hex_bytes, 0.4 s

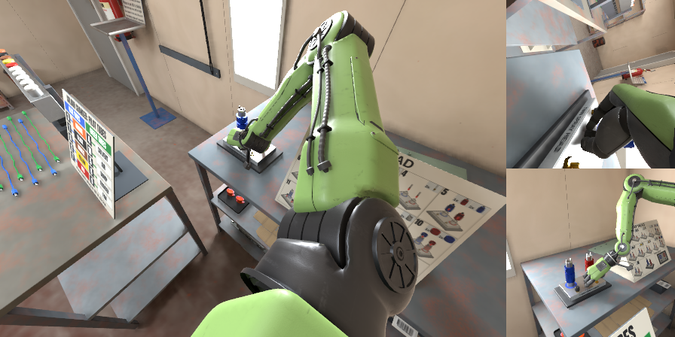R -41 543 569, 24 82 52, -87 -5 49, 4, tips 15 34 124, 16 62 126, 6 44 67, -10 41 60. Base. Head -52 50. Camera 1431, 0 77 64, 100 0 0

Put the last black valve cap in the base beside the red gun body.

800800800800800800D947FC7838017FF8708058038018118007FE812800800800800800
